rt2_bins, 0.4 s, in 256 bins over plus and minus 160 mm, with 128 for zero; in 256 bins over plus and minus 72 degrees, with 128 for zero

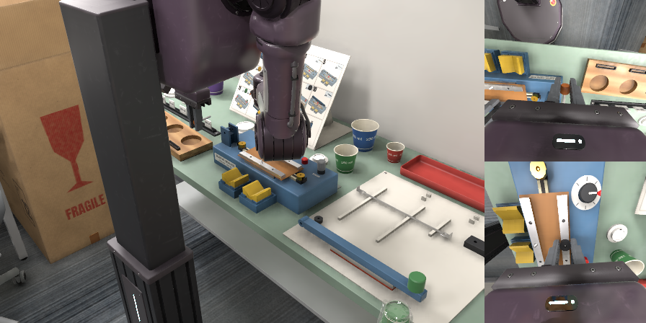R 362 85 89, 0 0 -100, 100 -3 0, 21. L 249 295 141, 0 0 -100, 5 100 0, 17. Base. Camera -478 -742 779, 56 65 -52, 73 -68 -6

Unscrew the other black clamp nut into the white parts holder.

0 128 128 128 128 128 138 255 128 128 128 128 128 128 255 128 128 128
